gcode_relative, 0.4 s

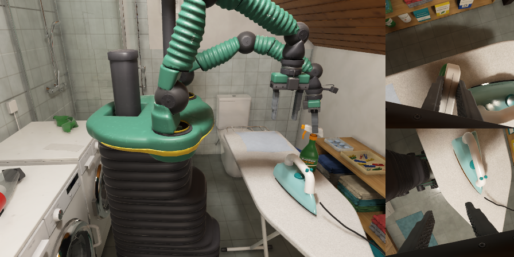R 442 -136 1243, 0 0 -100, 100 0 0, 58. L 677 118 1095, 18 -8 -98, -39 -92 0, 24. Base. Camera 165 -952 1524, -4 92 -38, 100 5 0

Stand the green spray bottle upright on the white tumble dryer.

T1 G91 G1 X0.3 Y0.1 Z-0.1
T2 G91 G1 X-4.1 Y0.5 Z79.0 A0.0 B0.0 C0.0 S0.0
